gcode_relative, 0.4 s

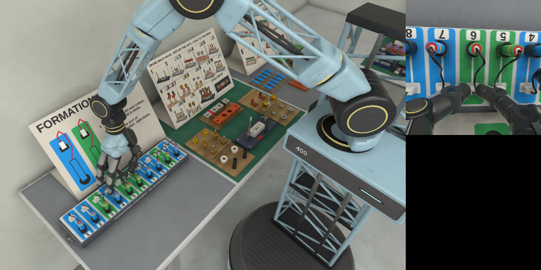R 511 -496 59, 6 16 -98, 99 9 7, 5, tips 0 -16 175, 30 95 176, 0 13 178, -30 95 176. Base. Camera 779 184 915, -48 -52 -70, -74 67 1

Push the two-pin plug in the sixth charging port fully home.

G91 G1 X-1.0 Y0.1 Z7.6 A0.0 B0.0 C0.0 S0.0
